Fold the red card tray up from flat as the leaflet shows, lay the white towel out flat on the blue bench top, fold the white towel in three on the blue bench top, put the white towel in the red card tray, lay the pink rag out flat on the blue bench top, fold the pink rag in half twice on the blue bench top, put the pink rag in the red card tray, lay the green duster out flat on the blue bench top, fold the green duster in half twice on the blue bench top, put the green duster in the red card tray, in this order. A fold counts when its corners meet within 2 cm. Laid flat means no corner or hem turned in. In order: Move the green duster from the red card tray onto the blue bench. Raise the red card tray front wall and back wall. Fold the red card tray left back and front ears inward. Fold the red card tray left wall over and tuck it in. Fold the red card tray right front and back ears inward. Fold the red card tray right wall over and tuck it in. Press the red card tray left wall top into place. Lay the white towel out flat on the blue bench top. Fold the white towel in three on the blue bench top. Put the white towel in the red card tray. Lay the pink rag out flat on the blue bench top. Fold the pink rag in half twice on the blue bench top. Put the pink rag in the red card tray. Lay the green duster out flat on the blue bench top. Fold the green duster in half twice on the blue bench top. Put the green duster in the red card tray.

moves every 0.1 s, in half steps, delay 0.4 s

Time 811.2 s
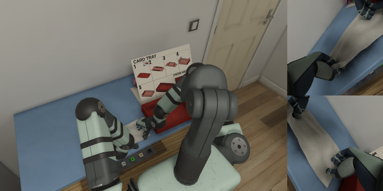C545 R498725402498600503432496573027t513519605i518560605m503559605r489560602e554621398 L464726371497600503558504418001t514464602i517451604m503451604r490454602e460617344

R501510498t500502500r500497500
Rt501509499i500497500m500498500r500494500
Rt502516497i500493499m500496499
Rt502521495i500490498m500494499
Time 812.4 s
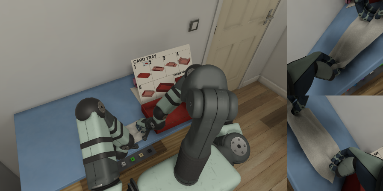C545 R498727402497600503432496573007t514535601i518553603m503556604r489555602e554623399 L464726371497600503558504418001t514464602i517451604m503451604r490454602e460617344

Rt499490502i500505501r500505500
Rt500491502i500502501m500500501r500502500
Rt500492503i500502501m500500501
Rt500495502r500498500
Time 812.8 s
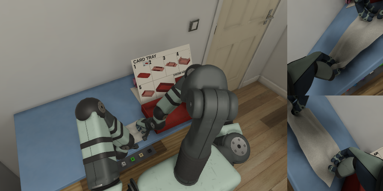C545 R498727402497600503432495573012t513530602i518554604m503556604r489554602e554623399 L464726371497600503558504418001t514464602i517451604m503451604r490454602e460617344

R503508497t501504500i500497500m500498500r500494500
Rt501511497i500492498m500496499
Rt501513496i500491497m500495498
Rt501514495i500491497m500495498r500497500
Rt501508497
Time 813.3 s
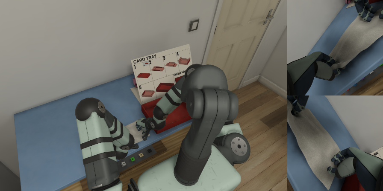C545 R498726402497600503432496573017t513527604i517556605m503557605r489556602e554622399 L464726371497600503558504418001t514464602i517451604m503451604r490454602e460617344

Rt500503500i500497500r500498500
Rt501504499i500496499m500498500
Rt501505498i499495499r500498500
Rt501503499i500496499m500498501r500498500
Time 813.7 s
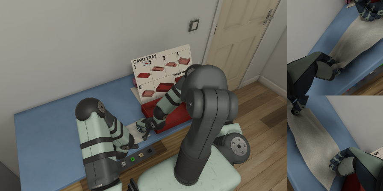C545 R498727402497600503432496573000t514539600i518548603m503551603r489551602e554623399 L464726371497600503558504418001t514464602i517451604m503451604r490454602e460617344

Rt500499501i500498500m500500501r500498500
Rt500496502i500499500
Rt500495502i500500501m500501501r500499500
Rt500495502i500501501r500499500
Rt500495502
Rr500499500
R501504498t500496501i500502501 L501506496
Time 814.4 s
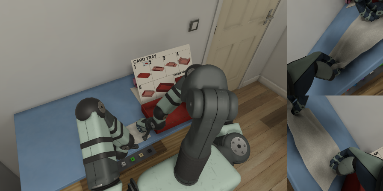C545 R498727402497600503432496573000t513537602i518547604m503549604r489547602e554623399 L464726371497600503558504418001t514464602i517451604m503451604r490454602e460617344

R503494497503502503500t500494501i500503501m500502501r500502500 L501500496
R503482495508506506500t499493502i500504501r500504500 L501494498
R501472496511508510500t499490501i500507500m500506501r500508500 L501488498
R500470494510506508500t500495501i500502500m500502501r500505500 L500482498
R507472488505504505500t500494500i500504500m500505500r500507500 L497472505505504495500i500509497
R515476484t500498500i500501500m500501500r500503500 L493464512508510492500
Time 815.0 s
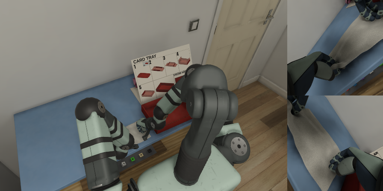C545 R498726402495600505433493574005t513532603i518549605m503550604r489547602e554622398 L464726371497600503558504418000t514464602i517451604m503451604r490454602e460616344

R517476479t500495500i500505500m500504500r500505500 L492462517508512492500
R515476476t500498500i500502500m500501500r500501500 L494462516508512492500m500503499r500501500
R515476478t500496500i500505500m500504500r500504500 L494460516510512491500
R516476480t500499500i500501500m500502500r500501500 L494460516510510491500m500503499
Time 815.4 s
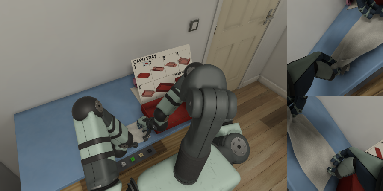C545 R499720401491599510436486576016t513525604i518554605m503554605r489554602e553617396 L463721372500600505556504417000t514463602i517452604m503452604r490454602e454611338

R516476480t500495500i500504500m500505500r500505500 L493462514508510490500
R514478480t500493500i500507500m500507500r500507500 L493462514506510490500
R509488487t500490500i500509500m500509500r500509500 L491462515504508491500e453500446
L489462515504508491500
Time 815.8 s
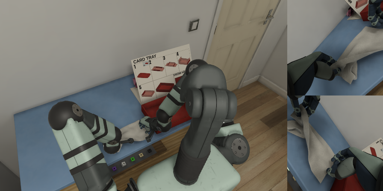C545 R503714397491599510436486576023t512521604i518558605m503557605r489558602e553612393 L462713376507599512549507413000t514463602i518452604m503452604r490455602e443606327

L489462515506508490500
L491464513506508490500
R501498498 L497476505
hold
